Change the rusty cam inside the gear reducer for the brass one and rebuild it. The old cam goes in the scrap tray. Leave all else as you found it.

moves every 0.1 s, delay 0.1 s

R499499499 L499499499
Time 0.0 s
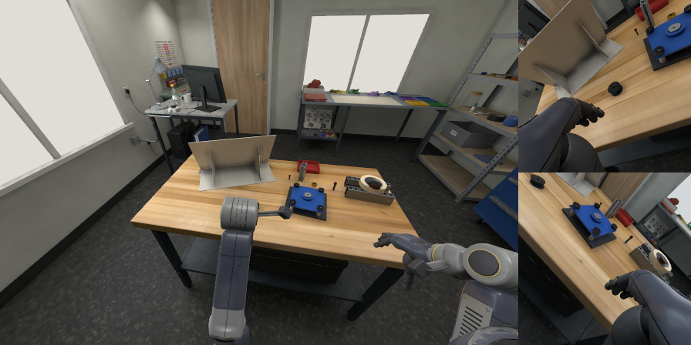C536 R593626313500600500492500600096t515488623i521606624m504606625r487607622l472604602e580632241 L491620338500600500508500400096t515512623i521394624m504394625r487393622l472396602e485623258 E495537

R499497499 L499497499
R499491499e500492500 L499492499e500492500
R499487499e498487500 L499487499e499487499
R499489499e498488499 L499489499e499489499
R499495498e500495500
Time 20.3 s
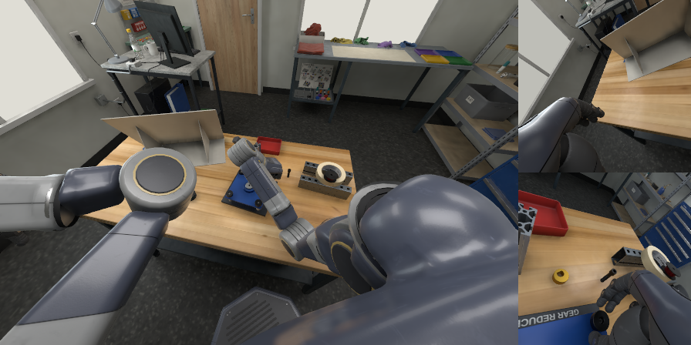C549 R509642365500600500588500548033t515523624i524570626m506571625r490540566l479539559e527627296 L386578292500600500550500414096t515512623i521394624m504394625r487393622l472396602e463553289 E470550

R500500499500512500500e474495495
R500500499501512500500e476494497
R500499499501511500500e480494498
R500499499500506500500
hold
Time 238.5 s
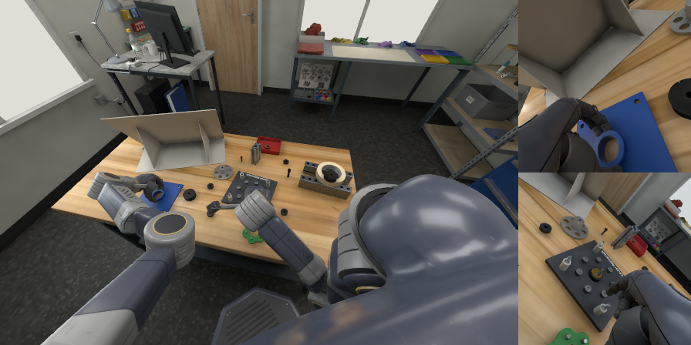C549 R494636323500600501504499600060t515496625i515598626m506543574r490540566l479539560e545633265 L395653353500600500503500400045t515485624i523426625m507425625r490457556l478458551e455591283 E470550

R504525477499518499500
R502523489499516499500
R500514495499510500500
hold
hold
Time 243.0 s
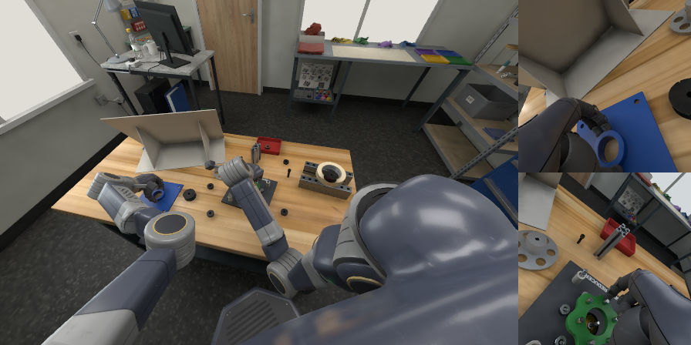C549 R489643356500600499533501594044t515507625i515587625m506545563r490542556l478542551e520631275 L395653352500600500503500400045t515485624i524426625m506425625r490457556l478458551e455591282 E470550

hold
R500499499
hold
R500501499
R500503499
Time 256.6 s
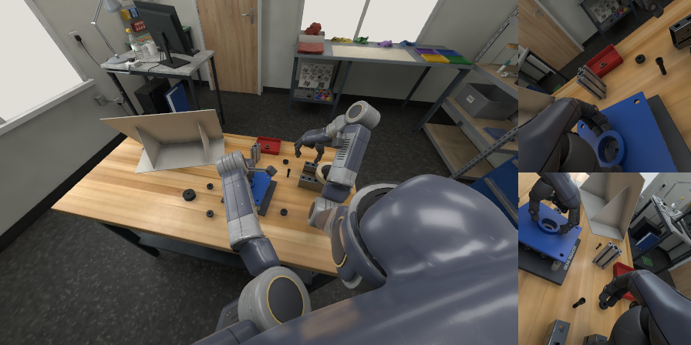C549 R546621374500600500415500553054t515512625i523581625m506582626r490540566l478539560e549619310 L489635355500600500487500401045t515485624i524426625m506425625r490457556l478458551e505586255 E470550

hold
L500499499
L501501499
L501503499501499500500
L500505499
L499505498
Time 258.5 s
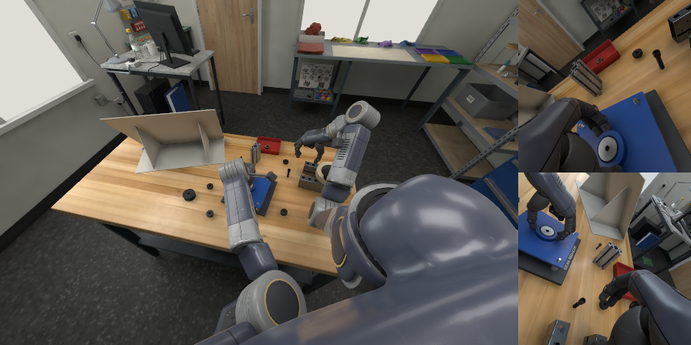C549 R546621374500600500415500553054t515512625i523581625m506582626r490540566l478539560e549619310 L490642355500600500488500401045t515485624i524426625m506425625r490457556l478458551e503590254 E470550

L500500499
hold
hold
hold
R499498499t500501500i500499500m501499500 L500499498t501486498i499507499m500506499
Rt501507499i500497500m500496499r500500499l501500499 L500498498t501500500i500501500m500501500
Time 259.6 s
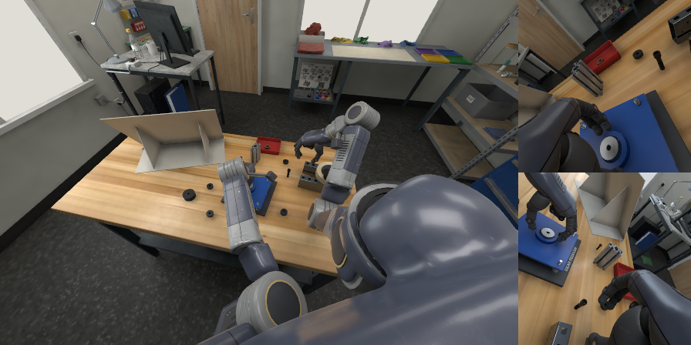C549 R545621371500600500416500555036t515523623i523574625m506574624r490540565l479539558e548620310 L490639355500600501488501401053t515489625i524421626m506420626r490457556l478458551e504590254 E470550

R483500468501505500500e499515473 L476478484500493500500t500507500r500501505l500501503
R478501460500505500500e498516468 L463485476500492500500r500501503l501501506
R474503455499505500500t500499500e495517463 L453491470499492500500r500499504
R472508452499505500500e489517456 L448494467499491500500l500500503
R473514452500505500500 L447495466500491500500r500499503l500500502
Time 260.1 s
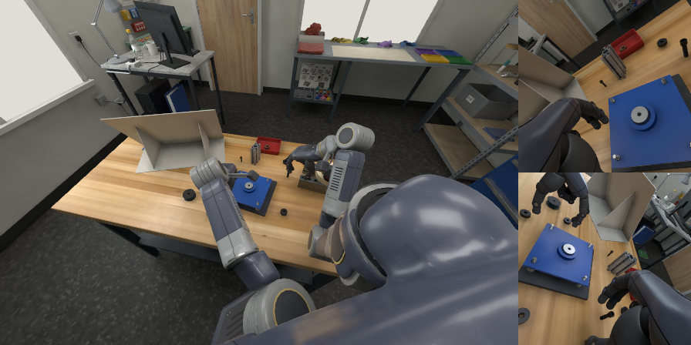C549 R533622352500600500423500563045t515517624i523576626m506577625r490540566l479539560e547629293 L471631344500600500501500400073t515497625i524409626m506409626r490459562l479460558e507588251 E470550

R476526457500505500500 L447495466500492500500r500500502
R481537466500505500500 L447494465499492500500e494503507
R488541477499505500500 L447494466499492500500r500501501l501501501e493501511
R494539487500505500500 L447495466500492500500r500501501e489502515
R497533494500505500500 L447495466500491500500e485504518
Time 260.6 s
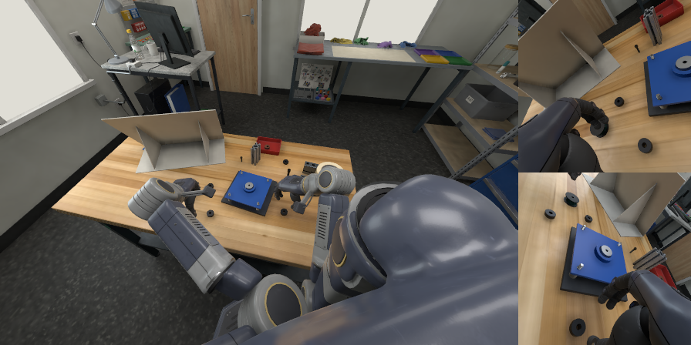C549 R524640334500600500429500571045t515517624i523576626m506577625r490540566l479539560e537633260 L443628326501600501517500401073t515497625i524409626m506409626r490459565l479461560e504591253 E470550

R499525497500504500500 L447495466499491500500e481503522
R499513498 L447495466499492500500r500500501e476502526
R500504499500501500500 L447495466500492500500e471502528
L447494466500492500500e468502529
R500499499 L449494467500491500500e462501528
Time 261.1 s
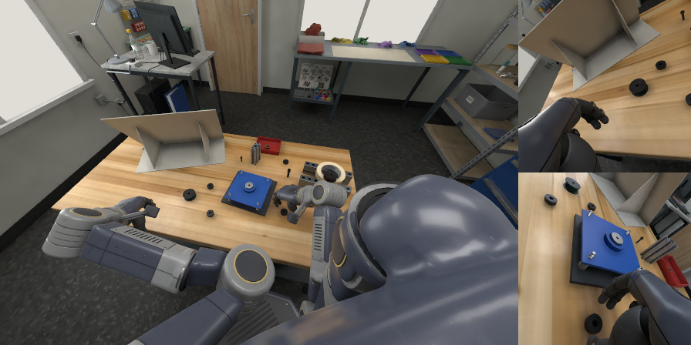C549 R523649333500600500433500574045t515517624i523576626m506577625r490540566l479539560e534631248 L414625308501600501533500405073t515497625i524409626m506409626r490460566l479461560e493592266 E470550

L454495470500491500500e463500524
L460496474500492500500e466499520
L468497479499492501500e473499514
L476498484499492501500
L488498491500495500500
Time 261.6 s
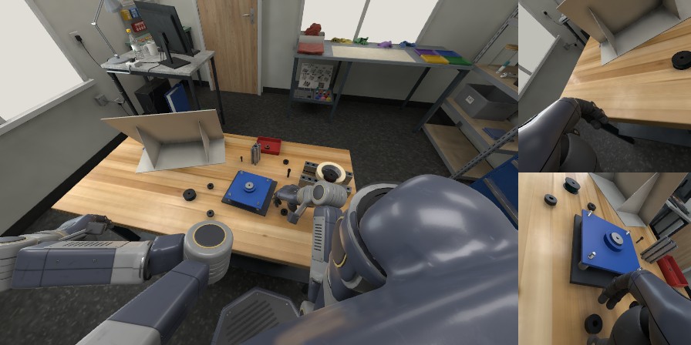C549 R523649333500600500433500574045t515517624i523576626m506577625r490540566l479539560e535631248 L392623294500600500547500412073t515497625i524409626m506409626r490460566l479461560e474592278 E470550

L497498496
L500499499
hold
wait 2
R500500500 L501500500
hold
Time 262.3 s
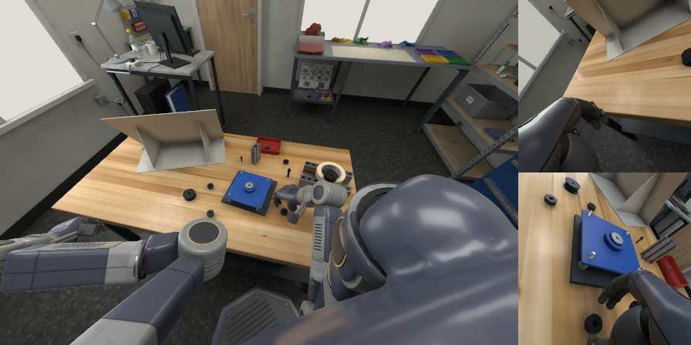C549 R523649333500600500433501574045t515517624i523576626m506577625r490540566l479539560e535631248 L390623292500600500550500413073t515497625i524409626m506409626r490460566l479461560e471592279 E470550

hold
hold
R501503499t500505500i500494500m500495500
R501507499
R501511499t500505500i500494500m500495500
R501513499t500504500i500494500m500495500
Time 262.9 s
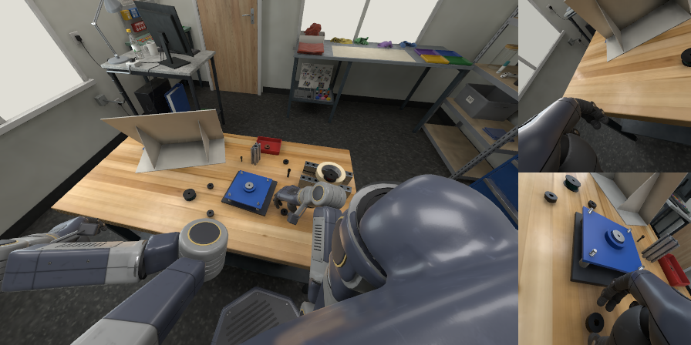C549 R524651334500600500433500574036t515521624i523571626m506572625r490540566l479539560e534631248 L390623293500600500550500413073t515497625i524409626m506409626r490460566l479461560e472592279 E470550

R500508498t500504500i500494500m500495500
R500502499t500504500i500494500m500495500
Rt500505500i500494500m500495500
Rt500505500i500494500m500495500
Rt499500500i500499500m500495500
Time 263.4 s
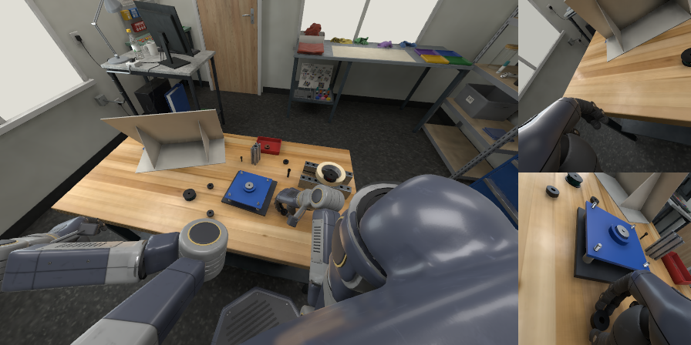C549 R524654333500600500433500574023t515526625i524564626m506565626r490540566l479539560e534630246 L390623293500600500550500413073t515497625i524409626m506409626r490460566l479461560e472592279 E470550

Rt500502499i500496499m500499499
Rt501510498i499494498m500497498r500500499l500500499
Rt502517496i499491498m500495498r500500497l501500497
R500498499501498500500t502518495i499491497m500494497
R500490499501485500500t502518495i498490496m500493497r500500497l501501497
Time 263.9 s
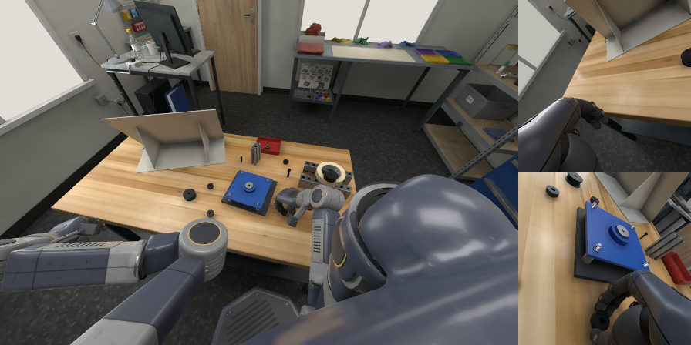C549 R524654333500600500433500574021t515527625i524562626m506563625r490540564l479539558e534630246 L390623293500600500550500413073t515497625i524409626m506409626r490460566l479461560e472592279 E470550

R498480499500471500500i498489496r500500497l501500497
R494470501499460500500t502518495m500492497
R490464501499455500500r500500497l500500498
R488472501500464501500t502519495l500500498e517500552
R487484501500478501500r500501497l500500498e520497530
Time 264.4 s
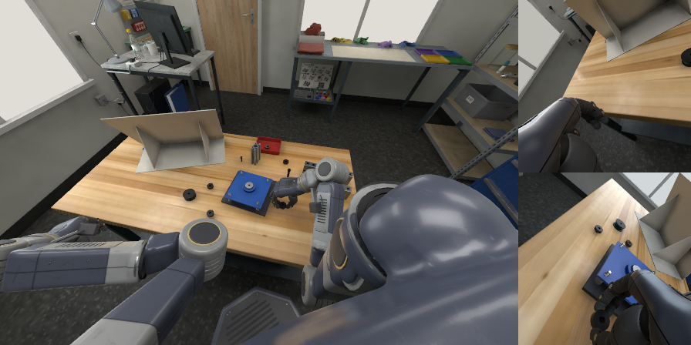C549 R520641334500600501402500521020t515527624i525562626m506563625r490540560l479539554e539634268 L390623292500600500550500413073t515497625i524409626m506409626r490460566l479461560e472592279 E470550

R488491500500485500500e523496520
R488492499500486500500r500501498l500501498e521496520
R487492499500486500500e518495521
R486492500499486500500e517493522
R485492501500484500500r499501499l500501499e516491524
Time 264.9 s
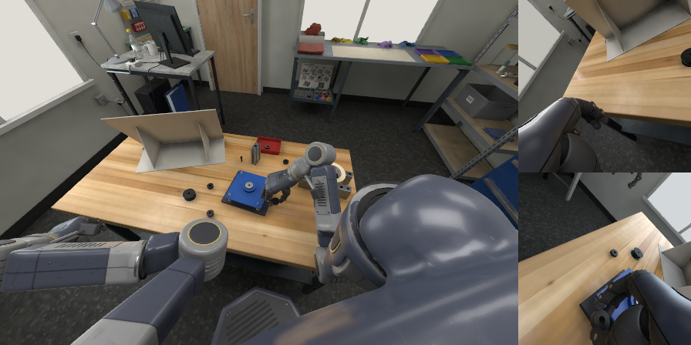C549 R513636334500600500400500491020t515528625i525562626m506563625r490541557l479540552e550632281 L390623292500600500550500413073t515497625i524409626m506409626r490460566l479461560e472592279 E470550

R475494502500472501500e523483539
R465498503500458501500e530470558
R471506503500454500500t503519494r500502499l500501500e528461561 L500500499
R483512501500459500500e520460551
R492509499500475501500e510474530
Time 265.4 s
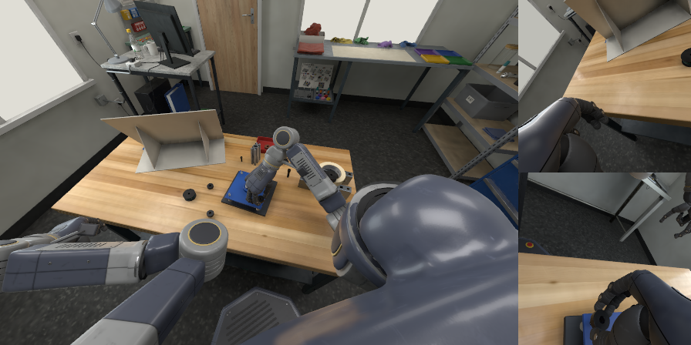C549 R500637336501600500427501432020t515528625i525562626m506563625r490543556l478542551e563619305 L390623292500600500550500413073t515497625i524409626m506409626r490460566l479461560e472592278 E470550

R498502498500491501500
hold
hold
R499501500
R498503500e503496503
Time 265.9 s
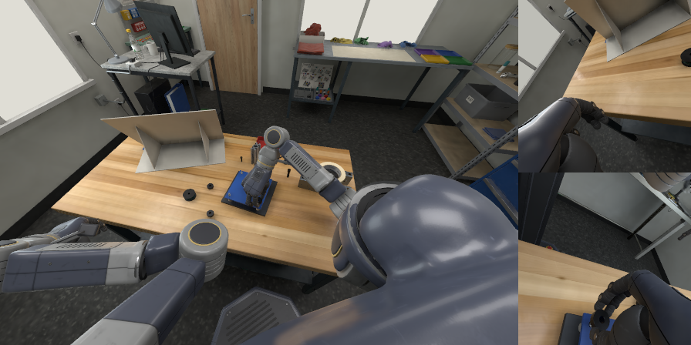C549 R499638336500600500438500422020t516528624i525562626m506563625r490543556l478542551e566613313 L390623292500600500550500413073t515497625i524409626m506409626r490460566l479461560e472592279 E470550

R499505499e505495503
R500506499e505496502
R500506499e504496502
R500505499e504496502
R500503498e502497501
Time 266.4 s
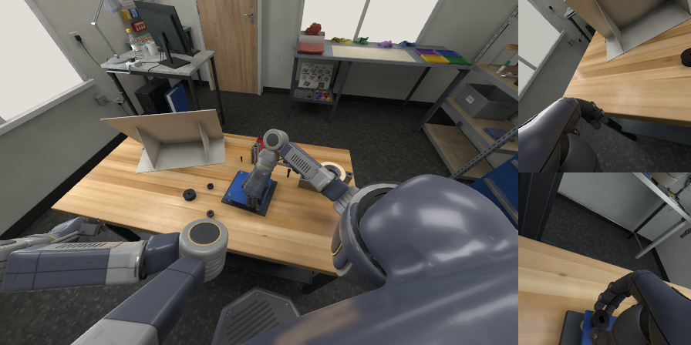C549 R498641336500600500437500422020t516528624i525562626m506563625r490543556l478542551e568611313 L390623292500600500550500413073t515497625i524409626m506409626r490460566l479461560e472592278 E470550

hold
hold
hold
R499501499500514500500
R499501499500530500500
R500501499501542500500
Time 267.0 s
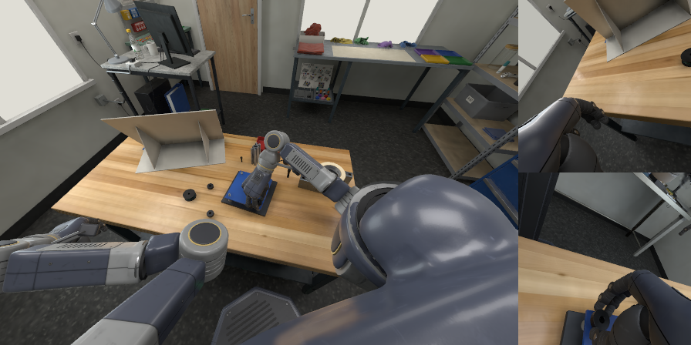C549 R498642336500600500431500427020t516528624i525562626m507563625r490543556l478542551e569611311 L390623292500600500550500413073t515497625i524409626m506409626r490460566l479461560e472592278 E470550

R499501499501550500500e503528451
R499501499500553500500
R499501499500553500500
R500502499500551500500
R500502499500548500500
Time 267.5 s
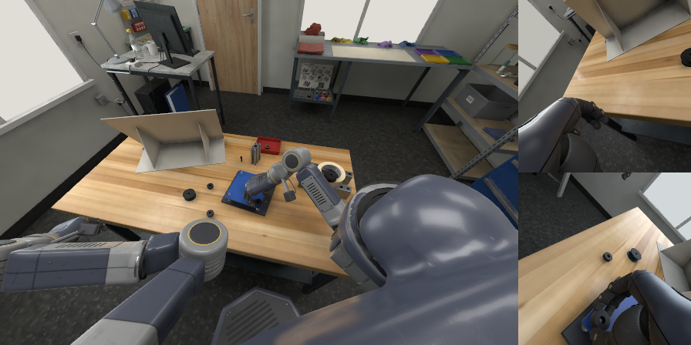C549 R498642337500600500400500508020t515527624i525562626m507563625r490543556l478542551e567626285 L390623292500600500550500413073t515497625i524409626m506409626r490460566l479461560e471592279 E470550

R500501500500541500500e457514455
R500500500500533499500e490503478
R500500500500528500500e519495497
R500500500500527500500e523494503
R500500499500534500500e512496506
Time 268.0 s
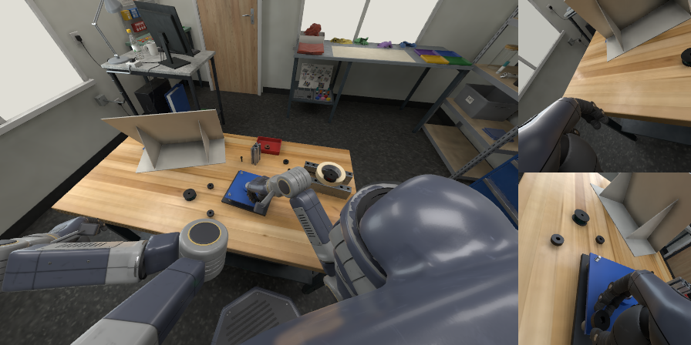C549 R498642337500600500430500572020t515527624i525561626m506563625r490544556l478542551e558631268 L390623293501600500550500413073t515497625i524409626m506409626r490460566l479461560e472592279 E470550

R500501499500542500500e500500510
R500500499500541500500t504519495i497489497m499493498e487504511
R500500500500534500500
R500500500500528500500e462508488
R500500499500526500500
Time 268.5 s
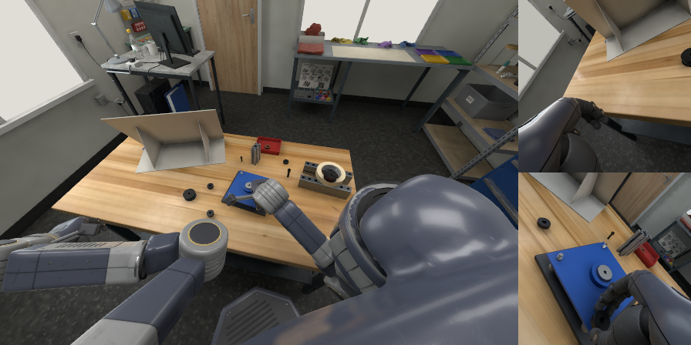C549 R498642337499600500490500600020t515527625i524561626m506562625r490544556l478542551e555632270 L390623293500600500550500413073t515497625i524409626m506409626r490460566l479461560e472592279 E470550

R501501499500527500500
R501502498499532499500
R501501498499537499500
R500501498500541500500e437480487
R501501498500546500500
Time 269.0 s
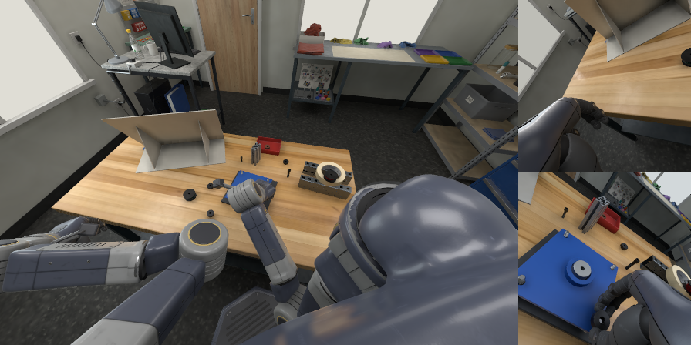C549 R499642337500600500546500589020t516527625i524562626m506562625r490544556l478542551e520629253 L390623293500600500550500413073t515497625i524409626m506409626r490460566l479461560e472592279 E470550

R501500499500539500500e442471499
R500500499500520500500
R500500499500506500500
hold
hold
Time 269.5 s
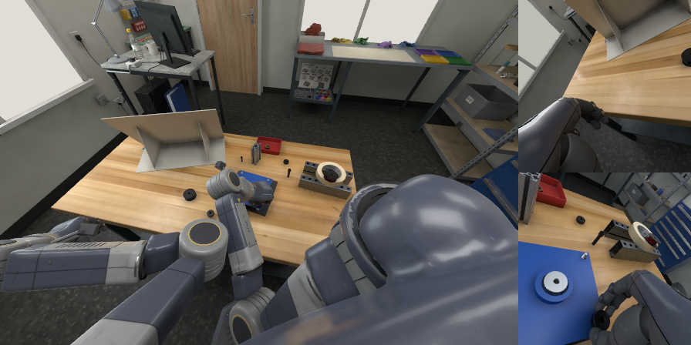C549 R499642337500600501585499553020t516527625i524562626m505563625r490544556l478542551e499620252 L390623292501600500550500413073t515497625i524409626m506409626r490460566l479461560e472592279 E470550

hold
hold
R500501498
hold
Rt502519494i498488496
R500501498499500500500
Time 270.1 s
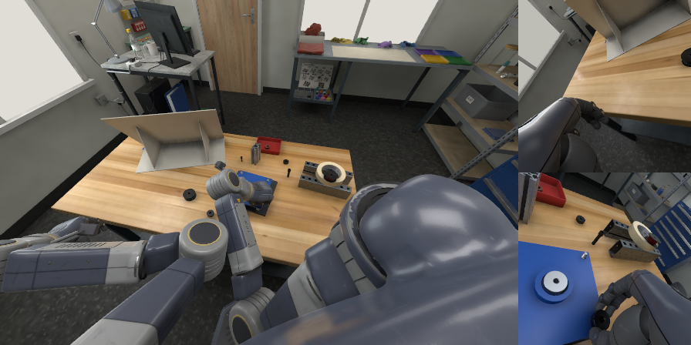C549 R499642337500600501584500554020t516527625i524562626m505563625r490544556l478542551e499620252 L390623292500600500550500413073t515497625i524409626m506409626r490460566l479461560e472592279 E470550

hold
Rt501515496i498490497m500495498
R501501499500499500500t500506499i499496499m500498499
R500501499500497500500t500499500i500501500m500501500
R500501499500489500500t500498500i500502500m500502500e504499491
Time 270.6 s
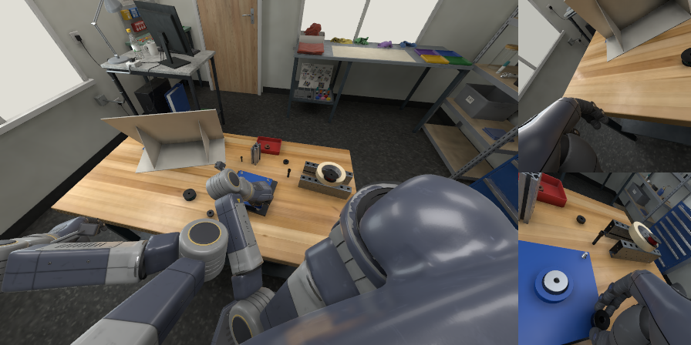C549 R499642337500600501584500555021t516527625i524563626m505563625r490544556l478542551e499620252 L390623292501600500550500413073t515497625i524409626m506409626r490460566l479461560e472592279 E470550

R500501499499479500500t500497500i500503500m500503500
R501501498499465500500t500496500i500504500m500504500
R501501499500453500500t500496500i499509499m500506500r500499502l500500502
R501500499500448501500t499498500i499505499r500498506l501498505
R501499499500448501500t499500500m501502500r500498504l501497505e555517508
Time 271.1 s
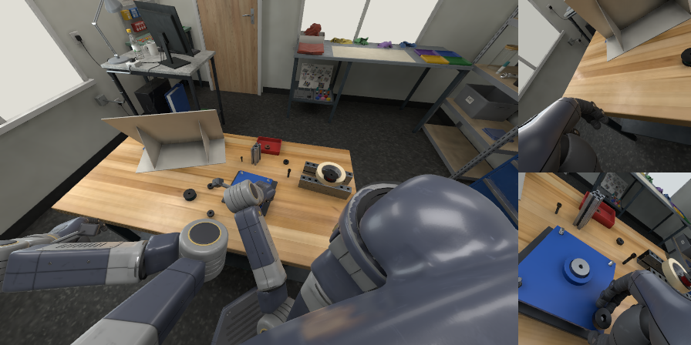C549 R499643337500600500537500593033t516522625i524571626m505570626r490543557l478542552e514626248 L390623292501600500550500413073t515497625i524409626m506409626r490460566l479461560e472592279 E470550

R500498500500448500500r500498506l501498505e535509505
R499498500500447500500i500499500r500499505l500500503
R499499499500447501500l500500503
R499499498500446501500r500500502
R500500498500446500500r500500501
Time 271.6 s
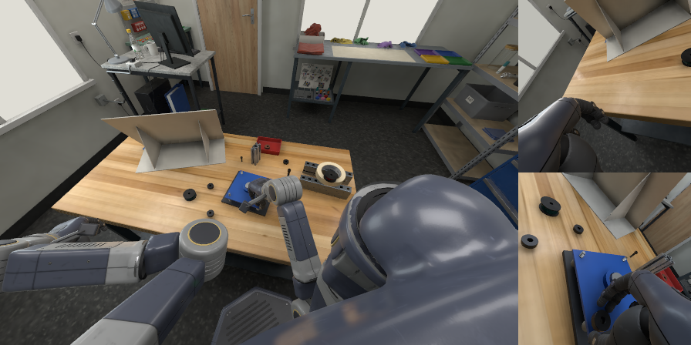C549 R498642337500600500442500582033t515523625i523571626m506571625r490540565l478539559e533632253 L390623293501600500550500413073t515497625i524409626m506409626r490460566l479461560e472592279 E470550

R501501499500446500500
R502501498499446500500e550493559
R502501497498446500500
R502501497498447500500
R501501498499447500500
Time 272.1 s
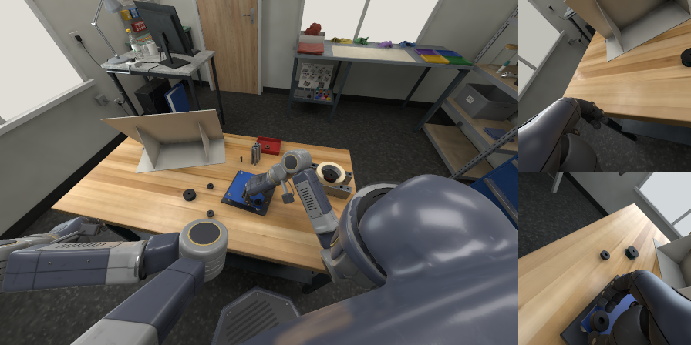C549 R498642337500600501400500492033t515522625i523571626m506571625r490540566l478539559e555630282 L390623292500600500550500413073t515497625i524409626m506409626r490460566l479461560e472592279 E470550

R501501498499446500500e525464562
R501500497499448499500e526452565
R503500498499466499500e516463544
R502501499499487500500
hold
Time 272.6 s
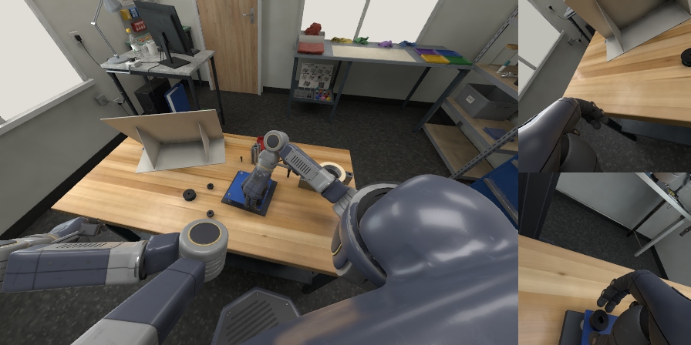C549 R498642336500600501438500422033t515523625i523571626m506571625r490540566l478539559e568612312 L390623292500600500550500413073t515497625i524409626m506409626r490460566l479461560e472592278 E470550

R501500498
hold
hold
Rt500506500i500494500m500495500
hold
Rt500506500i500494500m500494500
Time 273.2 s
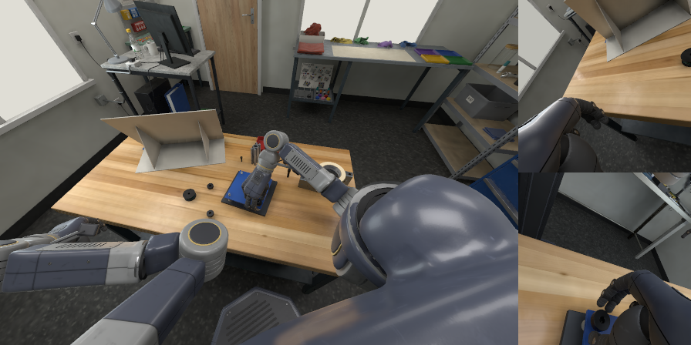C549 R498642336500600500438500422031t515524625i523569626m506570626r490540566l478539559e568611313 L390623292500600500550500413073t515497625i524409626m506409626r490460566l479461560e472592278 E470550

Rt500501500i500494500m500494500
Ri500494500m500494500
Rt500505499i500498499m500499499
Rt501513497i500497498m500497498r500500499l501500499
Rt502520495i499494498m500495497r500500497l501500497
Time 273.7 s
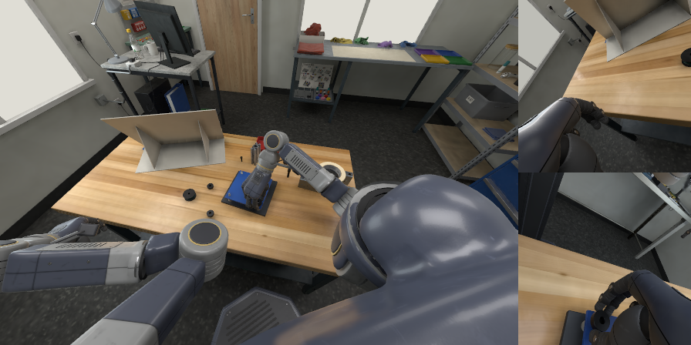C549 R498642336500600500438500422023t515525625i524563626m506563626r490540566l478539559e568611313 L390623292500600500550500413073t515497625i524409626m506409626r490460566l479461560e472592279 E470550

Rt502521494i499492498m499492497
Ri498491497r500500497l501500497e491507496
Rr500500497l501501498e485514492
Rl500501498e483514492
Rr500500497l500500498e483513492
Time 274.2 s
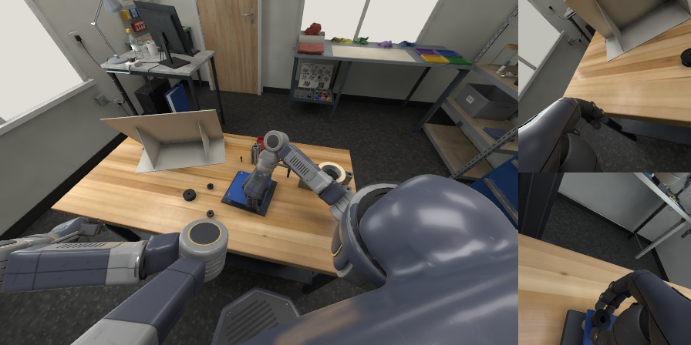C549 R499642336500600500438500422020t515528625i523563625m506563625r490540562l479540555e565615310 L390623292500600500550500413073t515497625i524409626m506409626r490460566l479461560e472592278 E470550

R499499498500513500500l500500498
R499499498500533500500r500501497l500501498
R499499498500548500500
R499499499500556500500
R499499499500559500500r500501499l500501499
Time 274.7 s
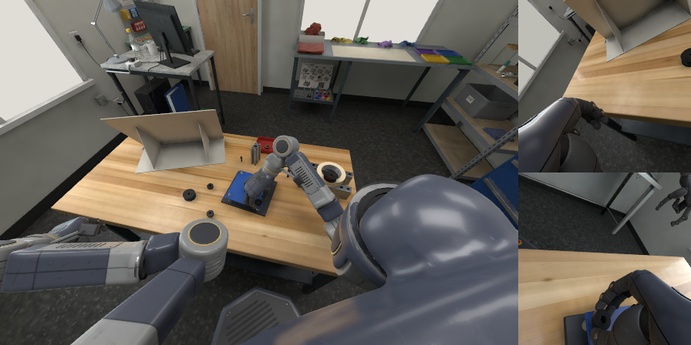C549 R498642336500600500411500454020t514528625i523563625m506563625r490541558l479541552e560624296 L390623292500600500550500413073t515497625i524409626m506409626r490460566l479461560e472592278 E470550

R498499499500559500500
R498499500500559500500
R499499500501559500500r499501499l500500499
R500499500501559499500e455497444
R500499500500559499500
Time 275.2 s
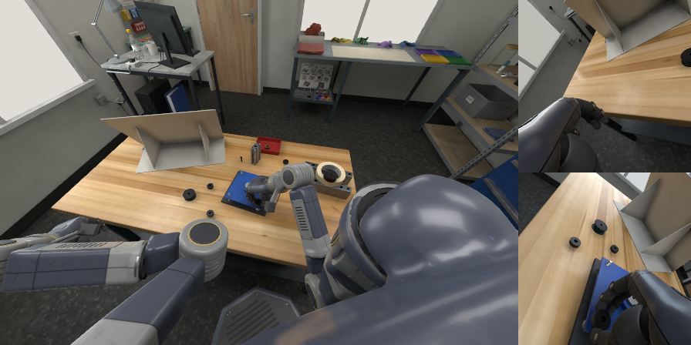C549 R498642337499600500419500559020t514528625i523563625m506563625r490542557l478542551e540633263 L390623292500600500550500413073t515497625i524409626m506409626r490460566l479461560e472592279 E470550

R500498500501553500500e481493473
R501498499501544500500
R501499499501539500500e498501505
R501499499501537499500e492501509
R501499499500536499500
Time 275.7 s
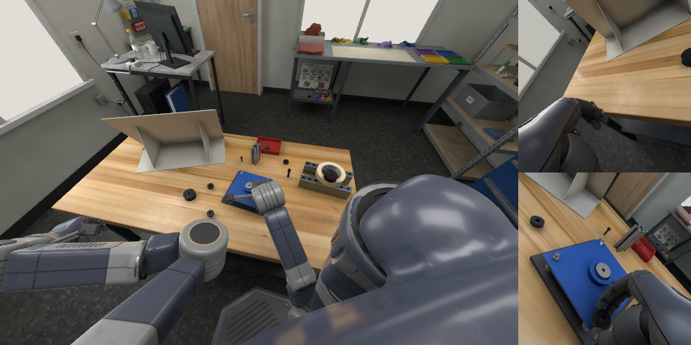C549 R499642337500600499499501600020t514528625i523563625m506564625r490543556l478542551e531631251 L390623292500600500550500413073t515497625i524409626m506409626r490460566l479461560e472592279 E470550

R501499499500536500500
R501499499501538500500
R501499499501541500500
R501499499500543500500
R501498499500532500500e463482509
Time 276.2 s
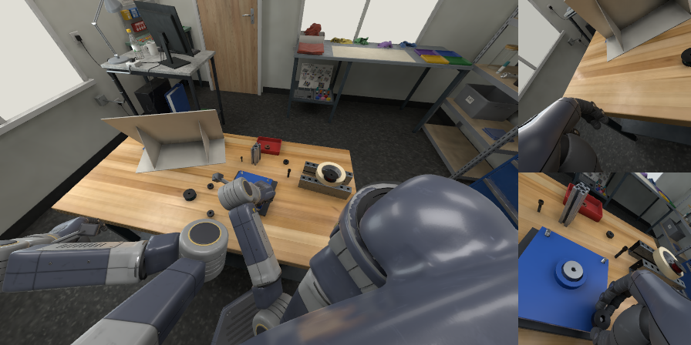C549 R499643337500600500565500576020t515528625i523564625m506564625r490543556l478542551e508624249 L390623292500600500550500413073t515497625i524409626m506409626r490460566l479461560e472592279 E470550

R501498499500514500500
hold
hold
Ri499490497m500491496
hold
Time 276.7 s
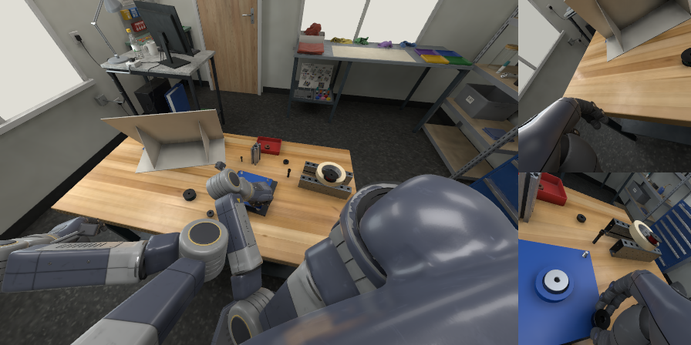C549 R499642337500600500584500554020t515528625i524563625m506564625r490543556l478542551e498619251 L390623292500600500550500413073t515497625i524409626m506409626r490460566l479461560e472592279 E470550

Rt502513496i499493498m500494497
R501498499500499500500t500504499i499498499m500498499
R501498499500496500500t500499500i499501500m500501500
R500498499501487500500t500498500i500503500m500503500e505501491
R500500499500476500500t500497500i500504500m500504500
R501501498500462500500t500497500i500504500m500505500
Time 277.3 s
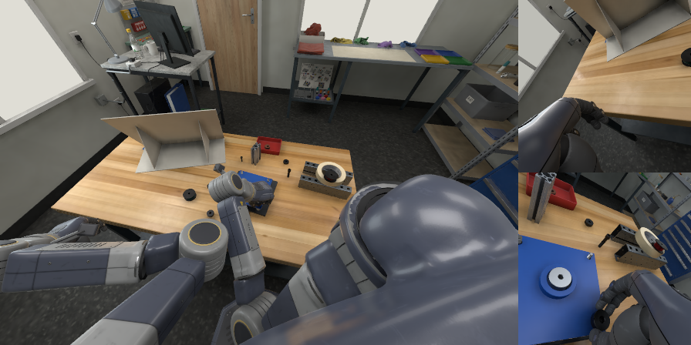C549 R499642337500600500576500565025t515526625i523566625m506566625r490543556l478542551e500620250 L390623292501600500550500413073t515497625i524409626m506409626r490460566l479461560e472592279 E470550

R501501499500452500500t500497500i500504500m500504500r500498503l500499501
R501499500500449500500r500498506l501498505
R500499500500448500500r500499504
R499499500500447500500r500500503l501498504e535508507
R499498499500447501500r500500502l500499504
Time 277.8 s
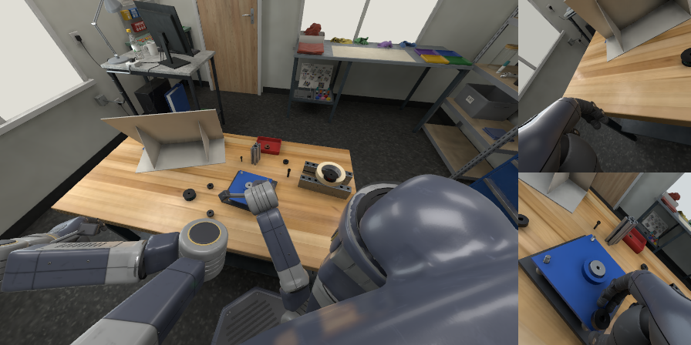C549 R499642337501600500494500600033t515523625i524571625m506571625r490541561l479540555e527630249 L390623293501600500550500413073t515497625i524409626m506409626r490460566l479461560e472592279 E470550

R499499498500447501500l500500504
R500500498500446500500r500500502
R501501499499446500500r500500502
R501501499499446500500r500500502e548499556
R501502498499446500500r500500502
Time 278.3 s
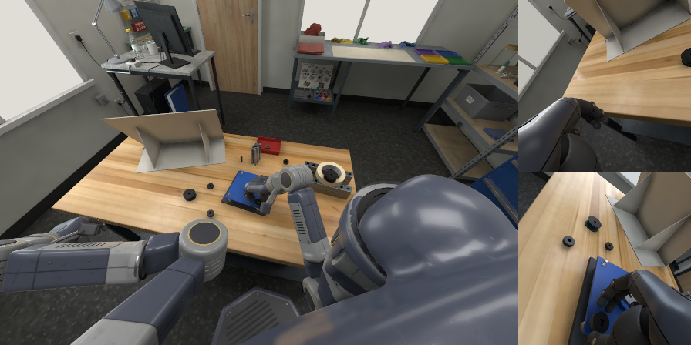C549 R498642337500600501412500548033t515522625i524571625m506571625r490541564l478539559e542633264 L390623293501600500550500413073t515497625i524409626m506409626r490460566l479461560e472592279 E470550

R502502497498447500500t500501500
R502501497498447500500
R502501497499447500500e526473559
R501501498499446500500e526462563
R502501498499450500500e523453562
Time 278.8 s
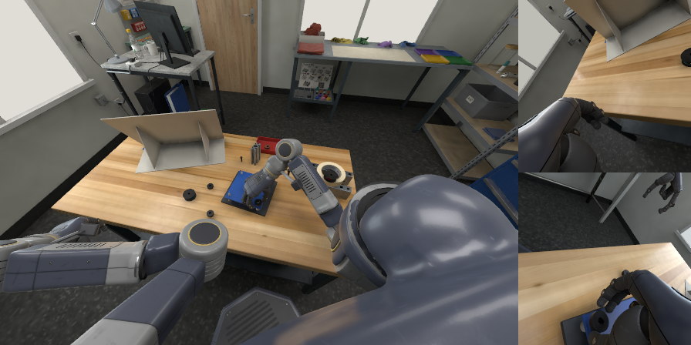C549 R498642336500600501414500450033t515523625i524571625m506571625r490541566l478539560e562624296 L390623292500600500550500413073t515497625i524409626m506409626r490460566l479461560e472592279 E470550

R502501498499470499500
R502500499e503488513
R501500498499499500500e502496503
hold
hold
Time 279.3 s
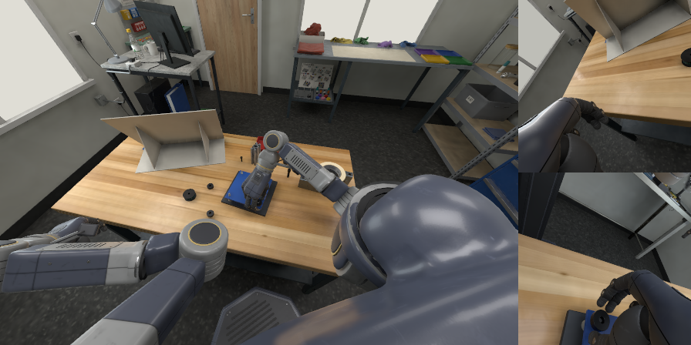C549 R498642336500600500438500421033t515523625i524571625m506571625r490541566l478539560e568611313 L390623292500600500550500413073t515497625i524409626m506409626r490460566l479461560e472592279 E470550

Rt500506500i500496500m501496500
Ri500495500m501495500
Rt500506500i500495500m500495500
Rt500501499i500495500m500495500
Rt500500499i500495500m500495500
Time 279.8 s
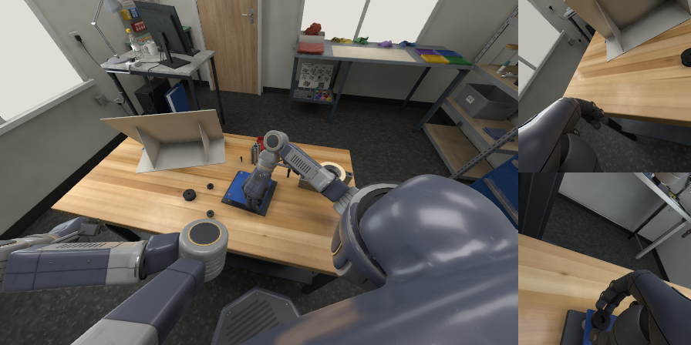C549 R499642336500600500438500422024t515527625i524565625m506566625r490541566l478539560e568611313 L390623292500600500550500413073t515497625i524409626m506409626r490460566l479461560e472592278 E470550

R499499498i500495500m500499500
Rt500507499i500499499m500498499
Rt501515497i499497499m499496498r500500498l501500498
Rt502521495i499494498m499493497r500500497
Ri499493498l501500497
